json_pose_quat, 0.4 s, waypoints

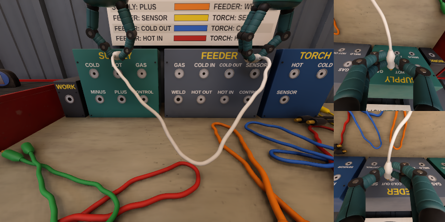R 540 -217 221, 25 2 -97, -7 100 0, 12, tips 0 -18 144, 12 12 146, -12 10 146. L 540 121 226, 26 0 -97, 0 100 0, 12, tips 0 18 145, 12 -12 146, -12 -10 146. Base. Head 0 23. Camera 201 0 211, 92 0 -39, 0 -100 0
{"right": {"position": [0.540, -0.217, 0.221], "rotation": [0.125, -0.035, 0.992, 0.005], "gripper": 0.012, "thumb": [0.000, -0.018, 0.144], "index": [0.012, 0.012, 0.146], "middle": [-0.012, 0.010, 0.146]}, "left": {"position": [0.540, 0.121, 0.226], "rotation": [0.131, -0.002, 0.991, 0.000], "gripper": 0.012, "thumb": [0.000, 0.018, 0.145], "index": [0.012, -0.012, 0.146], "middle": [-0.012, -0.010, 0.146]}, "base": [0.000, 0.000, 0.000], "head": [0.001, 0.398]}

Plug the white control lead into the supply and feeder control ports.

{"right": {"position": [0.550, -0.285, 0.104], "rotation": [0.090, -0.035, 0.995, 0.000], "gripper": 0.000, "thumb": [0.000, 0.005, 0.134], "index": [0.012, -0.005, 0.138], "middle": [-0.012, -0.006, 0.138]}, "left": {"position": [0.553, 0.091, 0.109], "rotation": [0.100, 0.031, 0.995, -0.003], "gripper": 0.000, "thumb": [0.000, -0.013, 0.129], "index": [0.012, 0.012, 0.134], "middle": [-0.012, 0.019, 0.129]}}
